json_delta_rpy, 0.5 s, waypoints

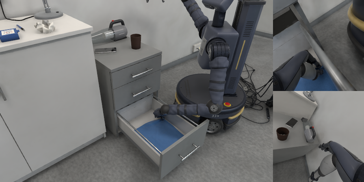R 470 -230 873, 0 0 -100, 100 0 0, 96, tips 15 -12 123, 21 106 124, 4 106 125, -13 107 122, -28 104 102. L 375 195 90, -16 -12 -98, -59 81 0, 0, tips 16 -36 125, 17 -52 126, 6 -44 64, -10 -41 57, -21 -40 52. Camera 415 1347 1140, 11 -82 -57, -99 -12 -2

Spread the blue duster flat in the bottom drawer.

{"right": {"position": {"x": -0.2, "y": 0.4, "z": -0.1}}, "left": {"position": {"x": -23.1, "y": 24.6, "z": 47.2}, "rotation": {"roll": -0.1, "pitch": 0.0, "yaw": 0.0}, "grip": 0.01, "thumb": {"thumb_x": 0.9, "thumb_y": -17.8, "thumb_z": -6.4}, "index": {"index_x": 3.2, "index_y": 16.8, "index_z": -6.9}, "middle": {"middle_x": 0.0, "middle_y": -0.9, "middle_z": -0.6}, "ring": {"ring_x": 0.1, "ring_y": -1.4, "ring_z": -1.5}, "little": {"little_x": 0.1, "little_y": -0.7, "little_z": -0.6}}}
